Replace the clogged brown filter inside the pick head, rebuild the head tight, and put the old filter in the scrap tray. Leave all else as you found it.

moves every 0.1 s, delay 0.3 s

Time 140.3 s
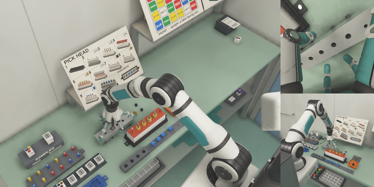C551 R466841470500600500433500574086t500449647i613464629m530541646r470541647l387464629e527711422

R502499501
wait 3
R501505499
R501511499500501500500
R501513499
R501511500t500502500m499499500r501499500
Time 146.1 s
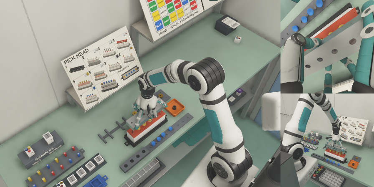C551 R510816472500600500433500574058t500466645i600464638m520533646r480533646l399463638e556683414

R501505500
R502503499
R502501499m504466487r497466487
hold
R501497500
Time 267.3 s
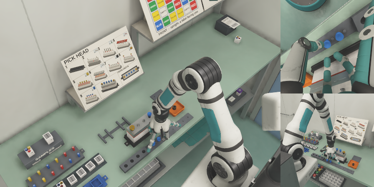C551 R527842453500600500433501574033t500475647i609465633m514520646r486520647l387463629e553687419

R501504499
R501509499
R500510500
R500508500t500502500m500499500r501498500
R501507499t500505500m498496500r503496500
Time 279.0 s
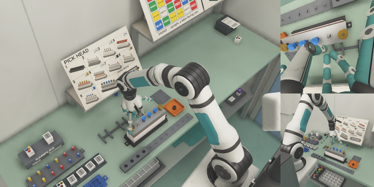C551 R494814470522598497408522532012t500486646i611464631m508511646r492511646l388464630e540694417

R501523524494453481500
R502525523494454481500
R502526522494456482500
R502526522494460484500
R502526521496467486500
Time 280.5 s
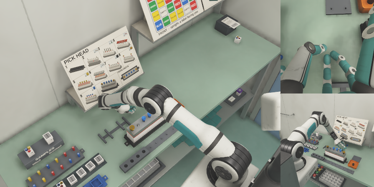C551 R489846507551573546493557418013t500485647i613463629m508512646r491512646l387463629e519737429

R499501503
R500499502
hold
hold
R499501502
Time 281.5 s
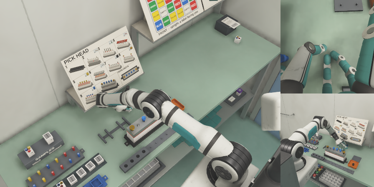C551 R486849512551573546493557418013t500485647i613463629m508512646r491512646l387463629e519745430

R507499503
R510499503
R510498502
R510499502
R511500502
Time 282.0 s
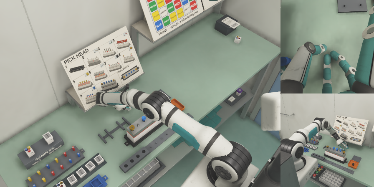C551 R487850514551573546493557418013t500485647i613463629m508512646r491512646l387463629e520745432

R510499502
R507499501
hold
hold
hold
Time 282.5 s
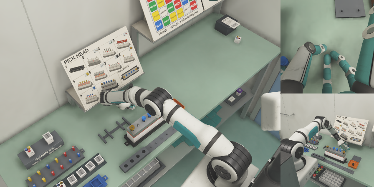C551 R492849516551573546493557418013t500485647i613463629m508512646r491512646l387463629e521742433

hold
R498499498501503498500
R495499496502506496500
R496498495502508495500
R501497495502507496500
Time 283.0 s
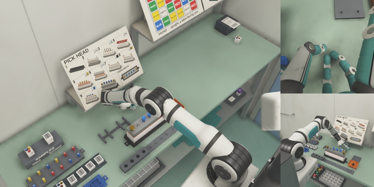C551 R492849516551572546492557418013t500485647i613463629m508512646r491512646l387463629e521744433

R506498497501504498500
R510498500
R511499502
R510499502
R506499501
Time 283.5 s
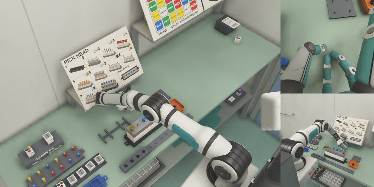C551 R492849514561568542488560421013t500485647i613463629m508512646r491512646l387463629e520750432

hold
hold
hold
hold
R498499501500501500500
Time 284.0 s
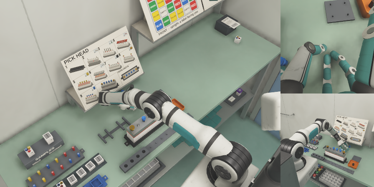C551 R495849514560568542488560421013t500485647i613463629m508512646r491512646l387463629e520748433

R496499502499502501500
R497500503499503502500
R500500504499503502500
R505500501499503502500
R509499498499503502500
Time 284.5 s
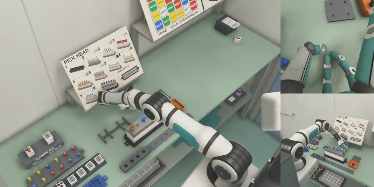C551 R493849515561568540486559421013t500485647i613463629m508512646r491512646l387463629e520752433

R510499497499502502500
R509499499499502502500
R510499499498503502500
R510499499
R507499499499502501500
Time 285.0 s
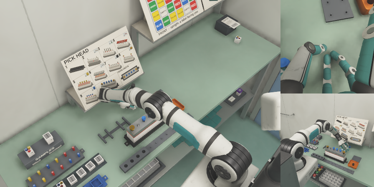C551 R496849515560571536480557421013t500485647i613463629m508512646r491512646l387463629e522749435

hold
R501499500500500500500
hold
hold
hold
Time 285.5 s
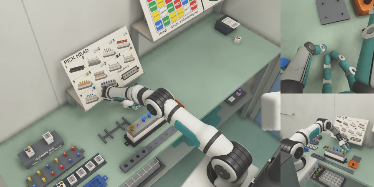C551 R499850515560573533476555420013t500485647i613463629m508512646r491512646l387463629e523747435

R500499500500501500500
R500499500500502501500
R503499499500503501500
R507498498
R508498497500502500500
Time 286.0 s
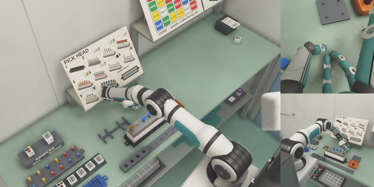C551 R498850515560573532476555420013t500485647i613463629m508512646r491512646l387463629e523748436

R508499498500503500500
R508499498
R508499498499502500500
hold
R503499500
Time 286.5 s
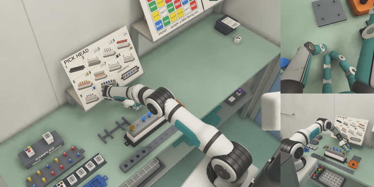C551 R501850514561573529471555422013t500485647i613463629m508512646r491512646l387463629e524746436

hold
hold
R504499499501501500500
R506499499502501499500
R507499499502501498500
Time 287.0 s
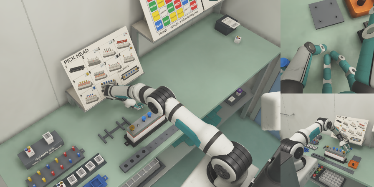C551 R503849514562573528471555422013t500485647i613463629m508512646r491512646l387463629e524746437

R508499498502501497500
R509500498
R508500498501500498500
R505499499
hold
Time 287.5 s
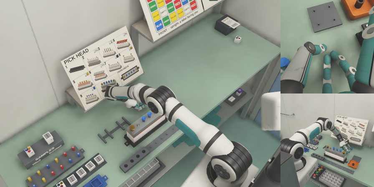C551 R506849513565570529471558424013t500485647i613463629m508512646r491512646l387463629e525745437

hold
R501499501500501500500
R500499502
R503499501499502501500
R506498498
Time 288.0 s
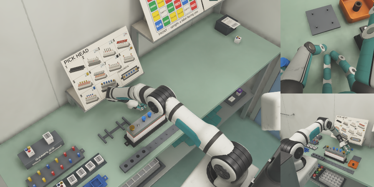C551 R507849513566569530472559424013t500485647i613463629m508512646r491512646l387463629e525745437

R508498498500502500500
R508499498500502500500
R508499498
R507498498499501501500
R505498498
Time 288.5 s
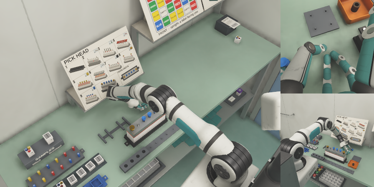C551 R509849513566570527469558425013t500485647i613463629m508512646r491512646l387463629e526744438

R503499499
hold
hold
hold
R503499499500501500500
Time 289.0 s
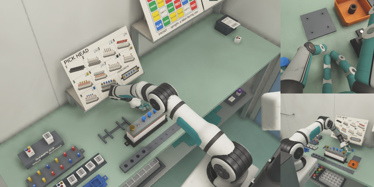C551 R512849512566571525468557425013t500485647i613463629m508512646r491512646l387463629e526742438

R505499498499502500500
R506499498499503501500
R506499498499503501500
R507499498499503501500
R507499497499502501500
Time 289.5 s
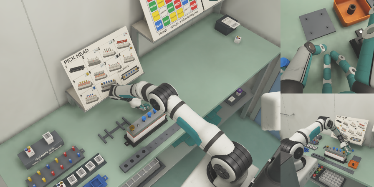C551 R513849512567571523466557425013t500485647i613463629m508512646r491512646l387463629e527742438

hold
R502498499500501500500
hold
hold
hold
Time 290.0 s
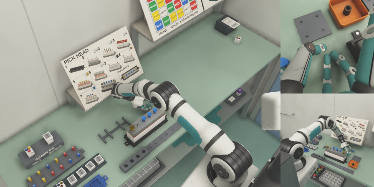C551 R515849511566572520463555425013t500485647i613463629m508512646r491512646l387463629e528741439

R500499501
R500499502
R503499501499501500500
R507499498
R508499497500501500500
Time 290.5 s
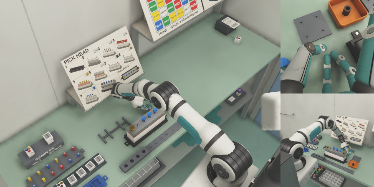C551 R515849511567572520462555426013t500485647i613463629m508512646r491512646l387463629e528742439

R508498497500501500500
R508498498500502500500
R508498498
R506499498
hold
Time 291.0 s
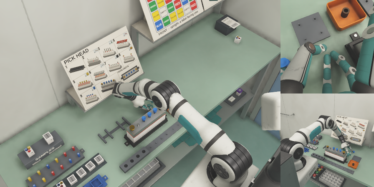C551 R518849511567572518461555426013t500485647i613463629m508512646r491512646l387463629e529739440

hold
hold
hold
R500499500
R498499500
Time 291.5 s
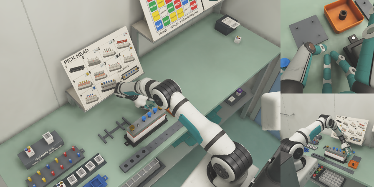C551 R519848510567572517460555426013t500485647i613463629m508512646r491512646l387463629e530739440

R496497500
R495496501500501501500t500498500m501501500r499502500
R495494507500506505500t500495500m503504500r497505500
R496494515502511510500t500491500m505507501r495507501
R498494521503516514500t500492500m505507501r495507501
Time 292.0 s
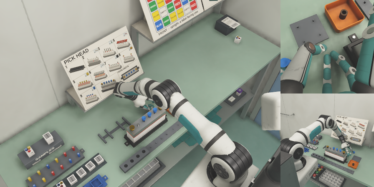C551 R518848510567572517460555427013t500485647i613463629m508512646r491512646l387463629e529739440

R498495523503519517500m504505500
R499494522503520517500
R499493520504521517500
R499492516505522516500
R500491513506522515500
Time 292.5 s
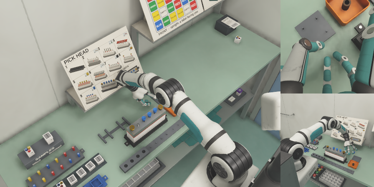C551 R515846520552585504431545443032t500476647i613463629m514519647r486519647l387463629e536742446

R500492510507524514500
R499493508508527513500
R498495506508530511500
R496497505507533511500
R495501505507536510500
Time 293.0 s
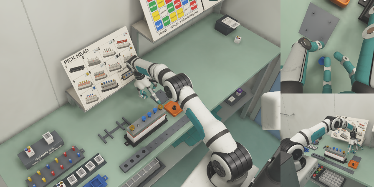C551 R513842527527596497405526483033t500476647i613463629m514520646r486520647l387463629e544737450

R495503505506538509500
R494505504504536508500
R494505504503533507500
R495504503502525505500
R497503502501516503500
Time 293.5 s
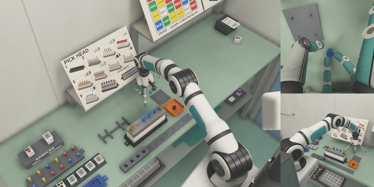C551 R510843531507600499413507548033t500476647i613463629m514520646r486520647l387463629e548733451

R499501500500508502500
hold
hold
hold
R499502502
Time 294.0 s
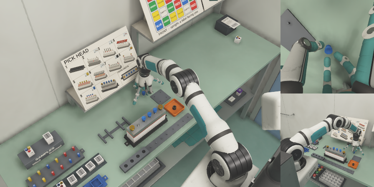C551 R508845532500600500433500575033t500476647i613463629m514520646r486520647l387463629e548735452

R498506504
R499507503
R499507502
R499505501
R500504499t500502500m499499501r502498500
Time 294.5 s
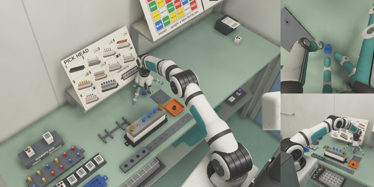C551 R507847533500600499433500574033t500476647i613463629m514520646r486520647l387463629e548738452

R501503499t500506500m497496501r504495500
R501502499t500509500m495493500r506492499
Rt500510500m494491500r504495500
Rt500506499m496495499r504495499
R500499499t500502499m499498499r501498499
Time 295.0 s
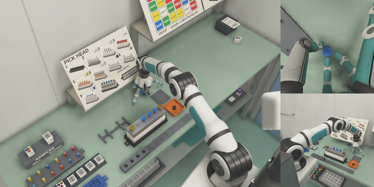C551 R507850534500600499433500574027t500479647i613463629m513518647r488517647l387463629e548741453

Rt500509494i498501502m495493494r506492495l501500502
Rt500518489i496502504m490486490r510486490l503501503
Rt500523485i493503506m487483487r512483487l506502505
R501498499i493502506l506502505
R501491498i494502505r512484488l506502505
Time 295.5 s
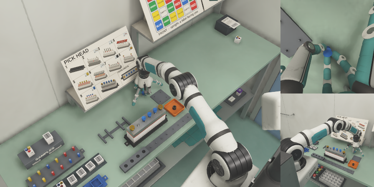C551 R507850534500600499433500574016t500485646i612463630m510514647r491513647l387463629e548741453

R501483497i494502505l506502505
R500471492t500519487i494502505m490485489l506502504
R499463485l506502504
R497458474l506502504
R496460464l507502504
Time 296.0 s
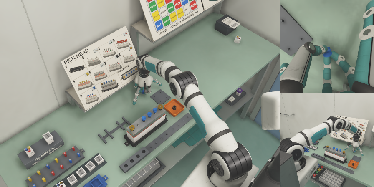C551 R507846533500600500433500574011t500488645i603467638m508512645r492511645l396466636e548734451

R495465456l507502504
R495471452l507502504
R495477449
R494481448l505502502
R494485447
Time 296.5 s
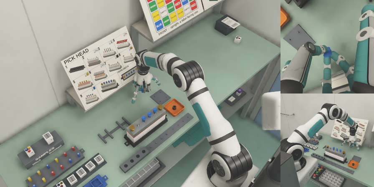C551 R505826516500600500433500574011t500488645i600468640m508512645r492511645l406469642e549708439

R495487446
R495490445
R494493446
R495496450
R496497456
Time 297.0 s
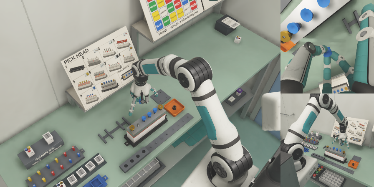C551 R502817488500600500433500574011t500488645i600468640m508512645r492511645l412471645e551690422

R497499467
R498500478
R500501488
R501500494
R501500497m491485490
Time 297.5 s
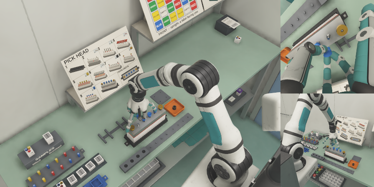C551 R499816465500600500433500574011t500488645i600468640m508512645r492511645l412471645e551684411

hold
hold
hold
hold
hold
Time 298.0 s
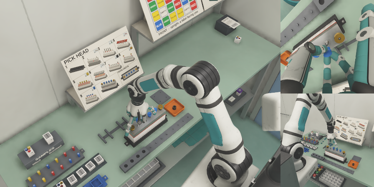C551 R499816462500600500433500574010t500488645i600468640m508511645r492511645l412471645e551683410

R502499501
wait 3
R501504499
R502509499
R502510500
R501508500
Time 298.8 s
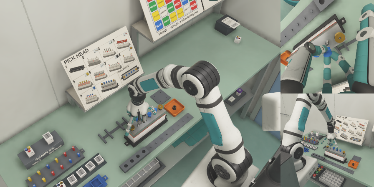C551 R499817462500600500433500574010t500488645i600468640m508511645r492511645l412471645e551684411

R501505500
R501503500
hold
R501500500t499515491i499500501m491488492r509488491l500500501
Rt499514492m491489492r509489492
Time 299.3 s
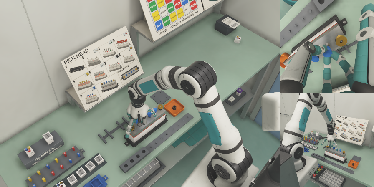C551 R499821462500600500433500574013t500486645i600468640m509512646r491511646l412471645e549685412

Rt499515491
Rt499515491
R502500500
R502502500
R501505500
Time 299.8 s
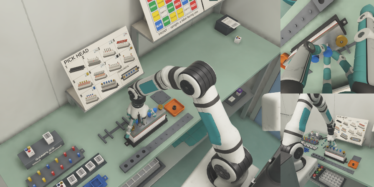C551 R499822462500600500433500574015t500485646i598468642m510513647r491512646l411471646e549685413

R501507500
R502508499t499517490i502499498m490487491r510488491
R502510499t499519488m489486490r511487490
R502512499t499521486m488484488r512485488
Rt500522485m487483487r512484488
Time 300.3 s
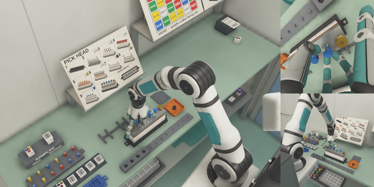C551 R499823462500600500433500574015t500485646i597468642m510513646r491512646l411471646e549686413

Rt500517490i504499498m490487491r509488492
R500498499t500502499i502499499m498496498r502499499
R500494498t500496502i501500500m502501501r498504502
R501493499m502501501
R501493499t500497501m502501500r499504501
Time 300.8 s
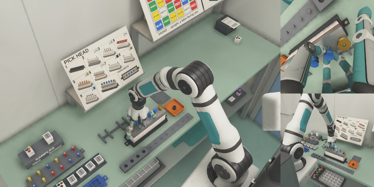C551 R499826463500600500433500574009t500488644i597468642m509512646r492508644l411471646e548687414

R501495499t500498500m501501500
Rt500496500i504499497m502503500r498504500l496499498
Rt500492500i507498495m504506500r496507500l489496494
Rt500492500i512496492r495507500l485495491
R501499500t500495500i516495488m502504500r497505501l486495491
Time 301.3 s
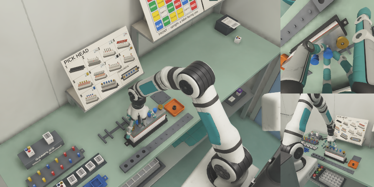C551 R499823462500600500433500574020t500482646i594469644m512515647r490513646l411471645e549686413

R501497500t500499500m500501500r499502501l488496491
R503487499t500497500i507497494m502503500r498503500l490497492
R507474498t500494500i504499496m504505500r496505500l493498494
R516463494t500490500i504499496m506508500r494508500l495499496
R527459488t500489500i504499496m507509500r493510500
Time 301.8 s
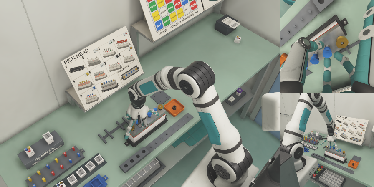C551 R499821462500600500433500574034t500475646i609465633m515520647r486520647l392465634e550685412

R537463484m505507500r495507500
R544472481
R548482479
R547489479
R539496483
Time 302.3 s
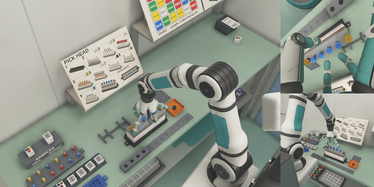C551 R515803456499600500433500574059t500462646i612464629m522530647r478530646l387464629e566673398

R528501488
R515502494
hold
hold
hold
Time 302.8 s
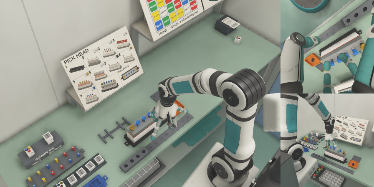C551 R532801448499600500433500574060t500462646i613464629m523531647r478530646l387464629e577669388

hold
hold
hold
hold
hold
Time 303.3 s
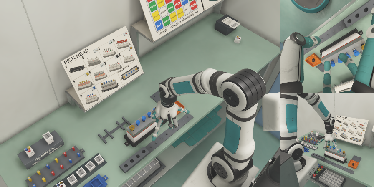C551 R532801448500600500433500574060t500462646i613464629m523531647r478530646l387464629e577669388

hold
hold
hold
hold
hold
